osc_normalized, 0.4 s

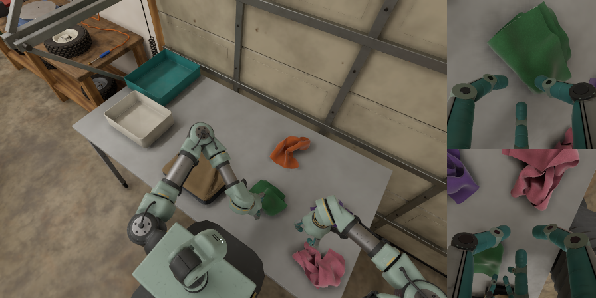R 401 -207 1000, 0 1 -100, -94 35 0, 35, tips 0 -26 147, 22 13 146, -22 12 146. L 422 22 894, 43 -10 -90, 87 -20 45, 42, tips 0 29 146, 25 -15 147, -25 -15 147. Base. Camera 1 -114 1959, 45 33 -83, 59 -81 0

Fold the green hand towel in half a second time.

[0.000, 0.000, 0.000, 0.000, 0.000, 0.000, 0.49, 0.000, 0.000, 0.000, 0.000, 0.000, 0.000, 0.000, 0.000, 0.000, 0.090, 0.139, 0.097, -0.001, 0.006, -0.384, 0.41, 0.000, 0.000, 0.000, 0.000, 0.000, 0.000, 0.000, 0.000, 0.000, 0.000, 0.000, 0.000]
